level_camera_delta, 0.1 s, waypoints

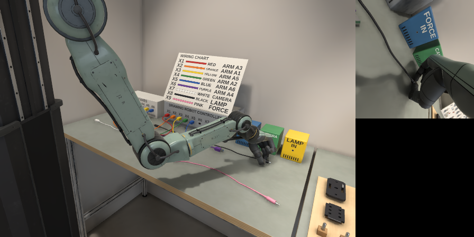R 396 490 811, 45 86 -23, 56 -7 82, 0, tips 22 42 128, 25 68 130, 8 52 86, -13 49 76. Base. Camera 493, 2 36 93, 100 -4 0

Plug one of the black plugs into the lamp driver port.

R499503499500500500500t502518491i503482490m500500496r500500498 B500500500
